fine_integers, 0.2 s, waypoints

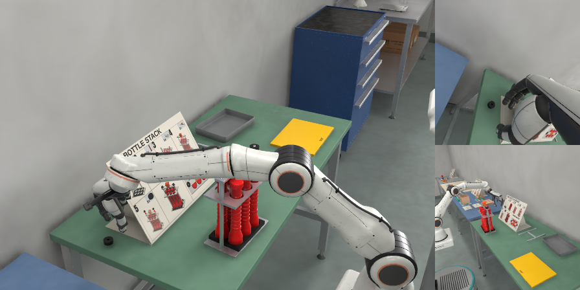R 805 209 137, -2 -16 -99, 94 -34 4, 49, tips 21 31 176, 34 102 178, 9 102 178, -14 57 93, -30 55 85. Base. Camera -76 1024 1052, 47 -73 -49, -84 -54 0
80500,20949,13731,24691,17249,-1624,4943,2082,3091,17632,3361,10177,17797,919,10152,17785,-1433,5711,9338,-3023,5537,8452,0,0,0

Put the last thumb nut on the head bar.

83855,22068,10048,24616,17375,-1472,4933,2091,3101,17633,3358,10182,17795,928,10142,17786,-1433,5689,9353,-3020,5522,8394,-5,14,0
